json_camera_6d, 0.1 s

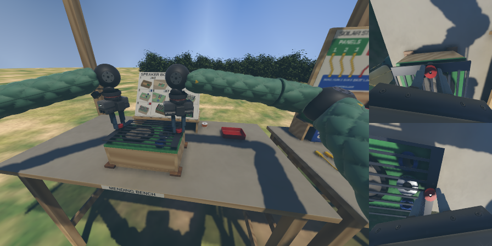R -25 26 525, 0 91 42, 97 -10 22, 27. L -296 9 561, -1 91 42, 45 -37 81, 27. Camera 397, 0 -91 -42
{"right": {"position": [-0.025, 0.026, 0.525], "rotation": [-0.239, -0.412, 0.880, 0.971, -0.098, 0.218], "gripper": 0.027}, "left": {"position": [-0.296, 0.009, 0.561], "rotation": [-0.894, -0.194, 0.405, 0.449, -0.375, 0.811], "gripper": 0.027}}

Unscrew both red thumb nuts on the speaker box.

{"right": {"position": [-0.025, 0.026, 0.525], "rotation": [-0.623, -0.334, 0.707, 0.782, -0.263, 0.565], "gripper": 0.021}, "left": {"position": [-0.296, 0.009, 0.560], "rotation": [-0.999, -0.019, 0.028, 0.033, -0.428, 0.903], "gripper": 0.021}}
